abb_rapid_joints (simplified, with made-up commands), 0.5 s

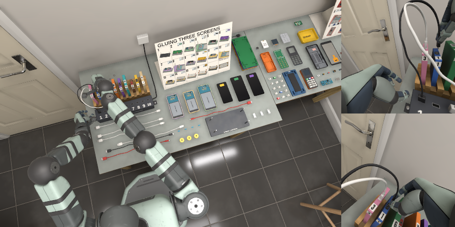R joints 102 -21 30 16 25 -39 -2, 708 87 190, -2 34 -94, 100 2 -1, 1, tips 12 29 104, 13 48 105, 6 38 53, -8 36 47. L joints 128 7 16 107 22 29 57, 611 165 105, 44 -44 -79, -70 -71 0, 14, tips 13 -21 105, 13 -58 105, 5 -37 62, -8 -34 55. Torso joints 697. Base. Camera 200 -135 1253, 25 -9 -96, -28 -96 2
T_ROB_R: MoveAbsJ [101.7,-21.5,30.0,16.1,25.2,-38.8,-1.5], v10, fine, tool0;
T_ROB_R: g_MoveTo 1.2;
T_ROB_R: Set_thumb [12.4,29.2,103.8];
T_ROB_R: Set_index [13.4,48.2,105.0];
T_ROB_R: Set_middle [5.6,37.8,52.9];
T_ROB_R: Set_ring [-8.5,36.0,47.1];
T_ROB_L: MoveAbsJ [128.0,6.5,16.1,106.6,21.6,29.1,56.9], v10, fine, tool0;
T_ROB_L: g_MoveTo 14.1;
T_ROB_L: Set_thumb [12.6,-20.9,104.6];
T_ROB_L: Set_index [12.8,-58.3,105.0];
T_ROB_L: Set_middle [5.5,-36.9,61.9];
T_ROB_L: Set_ring [-8.0,-33.9,55.0];
Set_torso [697.2];
Set_base [0.0,0.0,0.0];

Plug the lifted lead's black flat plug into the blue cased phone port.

T_ROB_R: MoveAbsJ [106.0,-15.7,38.4,30.5,25.2,-27.6,-3.0], v150, fine, tool0;
T_ROB_R: g_MoveTo 0.0;
T_ROB_R: Set_thumb [14.2,36.2,101.8];
T_ROB_R: Set_index [14.5,40.5,102.5];
T_ROB_R: Set_middle [5.6,37.8,52.8];
T_ROB_R: Set_ring [-8.4,36.0,47.0];
T_ROB_L: MoveAbsJ [127.9,6.5,16.1,106.5,21.5,29.2,56.9], v10, fine, tool0;
T_ROB_L: g_MoveTo 13.6;
T_ROB_L: Set_thumb [12.1,-20.8,104.9];
T_ROB_L: Set_index [12.8,-57.9,105.0];
T_ROB_L: Set_middle [5.4,-37.1,62.0];
T_ROB_L: Set_ring [-8.1,-33.8,54.7];
Set_base [0.0,-0.1,0.0];
